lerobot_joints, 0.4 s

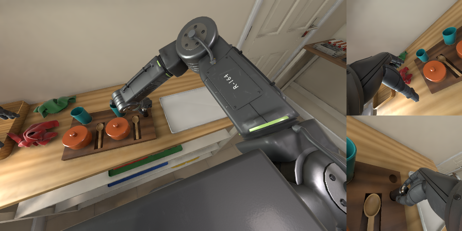R joints 105 0 -128 91 76 -76 135, 523 -8 920, 0 0 -100, 76 -64 0, 14, tips 12 20 105, 13 57 105, 5 37 53, -9 35 47, -18 35 43. L joints 1 82 21 126 76 -81 33, 432 371 1110, 0 0 -100, -100 0 0, 81, tips 13 10 103, 18 -89 104, 3 -90 105, -11 -90 102, -24 -88 86. Torso joints 745. Base. Head -20 55. Camera 121 -22 1404, 54 -20 -82, -34 -94 0
{"right_j1.pos": 105.1, "right_j2.pos": -0.2, "right_j3.pos": -128.4, "right_j4.pos": 91.4, "right_j5.pos": 75.6, "right_j6.pos": -75.7, "right_j7.pos": 135.1, "right_grip.pos": 18, "right_thumb_x.pos": 12.3, "right_thumb_y.pos": 19.9, "right_thumb_z.pos": 104.5, "right_index_x.pos": 12.6, "right_index_y.pos": 56.6, "right_index_z.pos": 105.2, "right_middle_x.pos": 5.1, "right_middle_y.pos": 37.4, "right_middle_z.pos": 53.2, "right_ring_x.pos": -8.7, "right_ring_y.pos": 35.5, "right_ring_z.pos": 47.2, "right_little_x.pos": -18.2, "right_little_y.pos": 34.9, "right_little_z.pos": 43.0, "left_j1.pos": 1.1, "left_j2.pos": 82.4, "left_j3.pos": 20.8, "left_j4.pos": 125.9, "left_j5.pos": 75.9, "left_j6.pos": -81.3, "left_j7.pos": 33.4, "left_grip.pos": 100, "left_thumb_x.pos": 12.6, "left_thumb_y.pos": 10.4, "left_thumb_z.pos": 103.3, "left_index_x.pos": 17.7, "left_index_y.pos": -89.1, "left_index_z.pos": 104.2, "left_middle_x.pos": 3.3, "left_middle_y.pos": -89.5, "left_middle_z.pos": 105.2, "left_ring_x.pos": -10.6, "left_ring_y.pos": -90.1, "left_ring_z.pos": 102.1, "left_little_x.pos": -23.6, "left_little_y.pos": -87.9, "left_little_z.pos": 85.7, "t1.pos": 745.1, "forward.pos": 0.0, "left.pos": 0.0, "turn_left.pos": 0.0, "pan.pos": -20.1, "tilt.pos": 55.1}

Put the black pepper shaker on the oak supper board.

{"right_j1.pos": 104.1, "right_j2.pos": -0.6, "right_j3.pos": -128.8, "right_j4.pos": 90.7, "right_j5.pos": 75.0, "right_j6.pos": -75.4, "right_j7.pos": 135.4, "right_grip.pos": 0, "right_thumb_x.pos": 13.5, "right_thumb_y.pos": 34.3, "right_thumb_z.pos": 100.6, "right_index_x.pos": 14.7, "right_index_y.pos": 42.6, "right_index_z.pos": 101.2, "right_middle_x.pos": 5.1, "right_middle_y.pos": 36.9, "right_middle_z.pos": 53.5, "right_ring_x.pos": -8.9, "right_ring_y.pos": 35.6, "right_ring_z.pos": 46.9, "right_little_x.pos": -17.9, "right_little_y.pos": 35.0, "right_little_z.pos": 43.1, "left_j1.pos": 1.1, "left_j2.pos": 82.4, "left_j3.pos": 20.8, "left_j4.pos": 125.9, "left_j5.pos": 75.9, "left_j6.pos": -81.3, "left_j7.pos": 33.4, "left_grip.pos": 100, "left_thumb_x.pos": 12.6, "left_thumb_y.pos": 10.4, "left_thumb_z.pos": 103.3, "left_index_x.pos": 17.7, "left_index_y.pos": -89.1, "left_index_z.pos": 104.2, "left_middle_x.pos": 3.3, "left_middle_y.pos": -89.5, "left_middle_z.pos": 105.2, "left_ring_x.pos": -10.6, "left_ring_y.pos": -90.1, "left_ring_z.pos": 102.1, "left_little_x.pos": -23.6, "left_little_y.pos": -87.9, "left_little_z.pos": 85.7, "t1.pos": 745.2, "forward.pos": -0.1, "left.pos": 0.2, "turn_left.pos": 0.0, "pan.pos": -19.9, "tilt.pos": 55.1}
